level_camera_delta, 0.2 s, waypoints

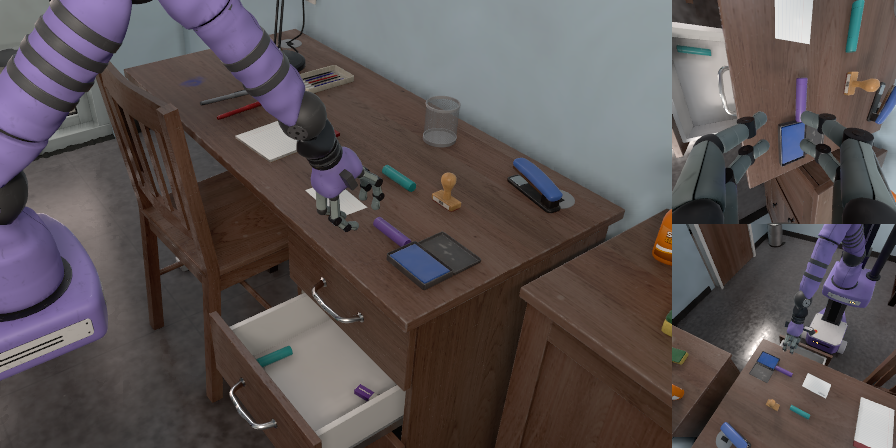R 43 710 1030, 37 89 28, 72 -46 52, 37, tips 18 -26 147, 18 27 146, -18 27 147, -18 -26 147. Camera 1159, 0 58 81, 100 -1 0

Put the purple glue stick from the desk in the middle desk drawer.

R529511525500501499501t500500500i500500500m500500500r500500500
